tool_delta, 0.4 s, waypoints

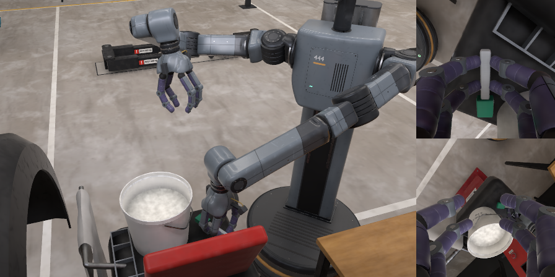R -84 588 1061, 18 97 -16, 86 -23 -46, 54, tips 22 -41 176, 22 32 176, -22 32 176, -22 -32 176. L 34 890 797, 0 100 -1, -68 -1 -73, 10, tips 22 14 175, 22 -16 175, -22 -15 175, -22 15 175. Camera 933, 0 56 83, 100 0 0

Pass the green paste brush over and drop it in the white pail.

R490538508487496502484t500509500i500498500m500498500r500502500 L504481491495496510490t500485493i500522490m500521490r500479491
